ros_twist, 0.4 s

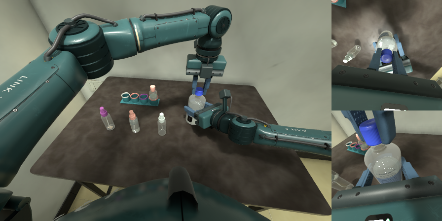R 506 -75 79, 79 51 -34, 54 -84 1, 63. L 501 -80 160, 1 0 -100, -1 -100 0, 27. Base. Head 5 45. Camera 110 7 441, 70 6 -71, 9 -100 0

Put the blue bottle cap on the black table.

right_twist: {linear: {x: 0.000, y: 0.000, z: 0.000}, angular: {x: 0.00, y: 0.00, z: 0.00}}
right_gripper: {position: 0.053}
left_twist: {linear: {x: -0.002, y: 0.000, z: 0.001}, angular: {x: 0.00, y: 0.01, z: 1.50}}
left_gripper: {position: 0.000}
cmd_vel: {linear: {x: 0.000, y: 0.000}, angular: {z: 0.000}}
head: {pan: 0.00, tilt: 0.00}
